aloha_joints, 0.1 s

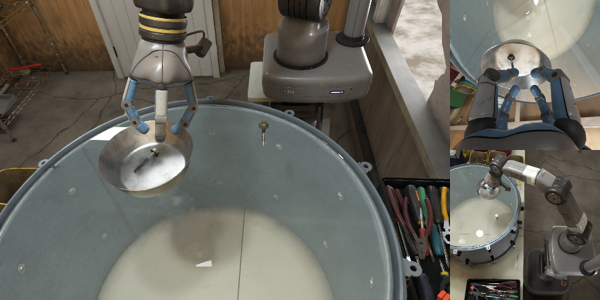R joints 27 31 66 -1 63 -42, 485 -241 441, 30 -17 -94, 93 29 24, 32, tips 0 -23 123, 22 0 123, 0 23 123, -22 0 123. Torso joints 330. Camera 822 -83 751, -68 -13 -72, -11 99 -8
[0.472, 0.547, 1.151, -0.020, 1.092, -0.738, 0.25, 0.000, -0.023, 0.123, 0.022, 0.000, 0.123, 0.000, 0.023, 0.123, -0.022, 0.000, 0.123, 0.330]

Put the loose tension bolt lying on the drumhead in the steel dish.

[0.369, 0.442, 1.304, -0.053, 1.107, -0.627, 0.25, 0.000, -0.023, 0.122, 0.022, 0.000, 0.122, 0.000, 0.023, 0.124, -0.022, 0.000, 0.122, 0.330]
